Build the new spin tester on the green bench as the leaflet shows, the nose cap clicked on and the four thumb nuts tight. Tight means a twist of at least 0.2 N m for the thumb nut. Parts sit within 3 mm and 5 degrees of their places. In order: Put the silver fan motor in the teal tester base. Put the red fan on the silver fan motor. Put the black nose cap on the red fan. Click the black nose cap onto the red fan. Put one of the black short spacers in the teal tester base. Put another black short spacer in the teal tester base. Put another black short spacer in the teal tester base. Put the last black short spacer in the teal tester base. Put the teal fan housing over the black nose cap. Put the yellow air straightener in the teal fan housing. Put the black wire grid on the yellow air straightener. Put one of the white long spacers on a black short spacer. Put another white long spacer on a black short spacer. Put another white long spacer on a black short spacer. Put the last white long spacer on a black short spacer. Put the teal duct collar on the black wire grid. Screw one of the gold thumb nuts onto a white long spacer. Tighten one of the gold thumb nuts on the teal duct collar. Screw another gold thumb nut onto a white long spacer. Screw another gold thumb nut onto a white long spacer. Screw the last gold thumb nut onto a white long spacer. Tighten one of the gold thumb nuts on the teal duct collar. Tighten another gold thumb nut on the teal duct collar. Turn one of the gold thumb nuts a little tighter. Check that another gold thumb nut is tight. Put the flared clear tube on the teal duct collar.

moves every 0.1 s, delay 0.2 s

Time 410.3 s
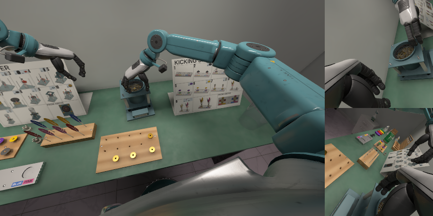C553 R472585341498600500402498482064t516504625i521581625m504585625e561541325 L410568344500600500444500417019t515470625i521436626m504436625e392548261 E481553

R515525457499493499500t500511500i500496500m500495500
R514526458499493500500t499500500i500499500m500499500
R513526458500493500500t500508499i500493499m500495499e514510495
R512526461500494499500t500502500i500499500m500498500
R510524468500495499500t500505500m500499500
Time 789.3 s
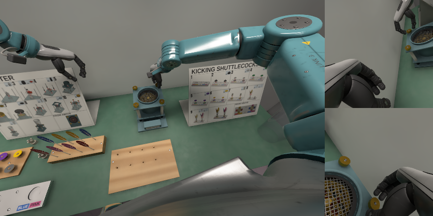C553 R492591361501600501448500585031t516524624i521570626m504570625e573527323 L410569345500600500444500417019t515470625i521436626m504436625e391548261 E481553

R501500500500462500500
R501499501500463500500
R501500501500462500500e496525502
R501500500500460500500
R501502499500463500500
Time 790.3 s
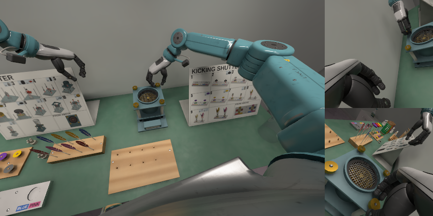C553 R493591361500600500402500479031t516524624i521570626m504570625e571539324 L410568344500600500444500417019t515470625i521436626m504436625e391548261 E481553

R500502500
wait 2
R500501500
hold
R500501500500499500500t499504500i500495500m500495500
hold
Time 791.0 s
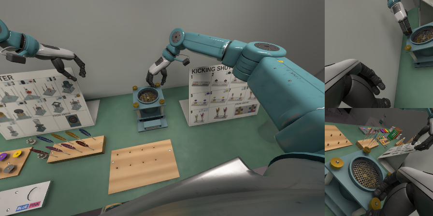C553 R493592361500600500405500470031t516524624i521569625m504570625e568540324 L410568344500600500444500417019t515470625i521436626m504436625e391548261 E481553

Rt500504500i500494500m500495500
Rt500504500i500495500m500495500
Rt500499500i500495500m500495500
Rt500501500i500498500m500500499
Rt501507498i500495498m500499499
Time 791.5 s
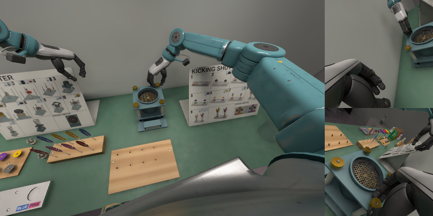C553 R493592361500600500405500469021t515528624i521563626m504564626e567541324 L410568344500600500444500417019t515470625i521436626m504436625e391548261 E481553

Rt501514497i500492497m500498499
Rt501514496m500497499
Rt501510498i499493498
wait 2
R500500500500504500500
R500500500500509500500
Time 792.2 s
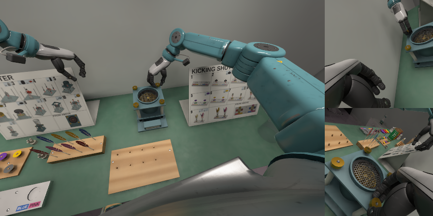C553 R493592361500600500405500469019t515529624i521562626m504563625e567541324 L410568344500600500444500417019t515470625i521436626m504436625e391548261 E481553

R500500500500514500500
R500500501500517500500e514493498
R500500501500522500500
R500500501500527500500
R500500501500529500500t501511497i500492497
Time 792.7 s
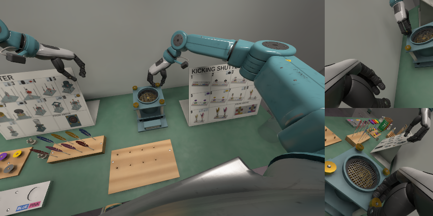C553 R493592361500600500400500491019t515529624i521562626m504563625e572539324 L410568344500600500444500417019t515470625i521436626m504436625e391548261 E481553

R500500501500529500500t501512496i500491497m500496499
R500500501500529500500t501513496i499491497e507483498
R500500501500529500500i499491497m500495498
R500500501500528500500
R501500501500528500500m501495498
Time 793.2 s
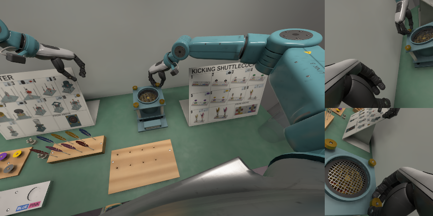C553 R493592361501600500407500537017t515530624i521561625m504563625e579533322 L410568344500600500444500417019t515470625i521436626m504436625e391548261 E481553

R501500501500529500500
R501500501500530500500
R501500501501530500500
R501500501501529500500e484496503
R501500501500529499500
